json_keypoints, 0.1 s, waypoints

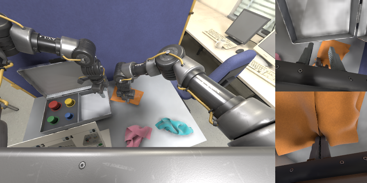R 481 74 16, 0 0 -100, -20 -98 0, 2. L 473 205 131, 0 1 -100, 100 -5 0, 40. Base. Head 0 56. Camera 121 0 670, 56 0 -83, 0 -100 0
{"right": {"points": [481.1, 73.8, 135.6, 483.6, 84.5, 15.6, 479.3, 63.0, 15.6]}, "left": {"points": [472.5, 204.8, 251.3, 502.9, 203.9, 131.4, 443.0, 207.0, 131.2]}, "base": [0.0, 0.0, 0.000], "head": [-0.002, 0.981]}

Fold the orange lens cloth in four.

{"right": {"points": [477.5, 74.4, 154.5, 479.1, 84.7, 34.5, 475.2, 65.1, 34.4]}, "left": {"points": [472.1, 205.1, 251.6, 503.1, 203.7, 131.9, 443.2, 206.5, 131.3]}, "base": [0.0, 0.0, 0.001], "head": [-0.006, 0.980]}
